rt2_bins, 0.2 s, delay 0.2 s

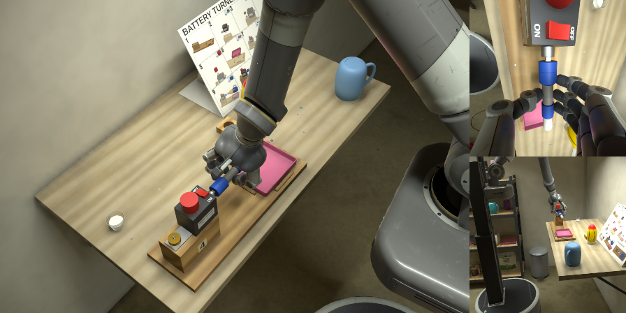R 535 -12 155, 30 -4 -95, 94 -16 30, 15, tips 0 -20 173, 30 22 177, 0 19 177, -30 22 177. Base. Camera 139 567 1056, 35 -53 -77, -85 -52 -3

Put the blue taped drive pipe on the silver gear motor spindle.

0 128 129 128 128 128 128 254 128 128 128 128 128 128 128 128 128 128 128 128 128 128 128
